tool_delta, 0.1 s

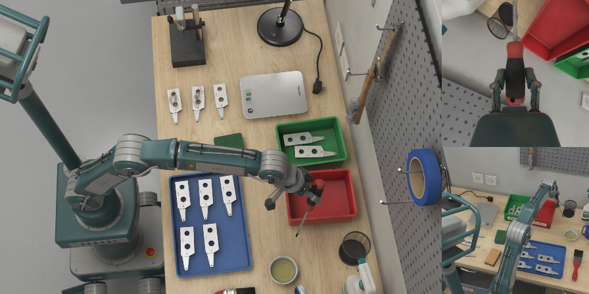R 174 1555 567, 58 80 -11, -42 42 80, 33. Base. Camera 1814, -5 91 42, 100 5 0

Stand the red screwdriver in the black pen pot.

R498498501501499500467
